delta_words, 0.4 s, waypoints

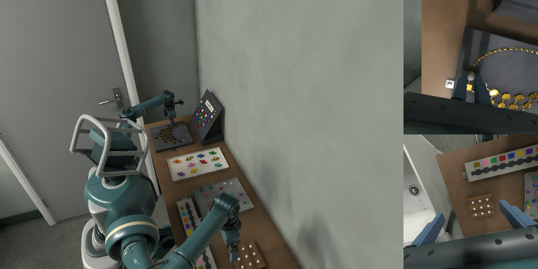R 43 887 504, 0 100 0, -31 0 95, 110. L -246 1085 1471, 1 100 0, 31 0 -95, 14. Base. Camera 1124, -3 63 78, 100 5 0

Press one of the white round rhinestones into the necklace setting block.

R right 0 L down 2 open 15 B500500500
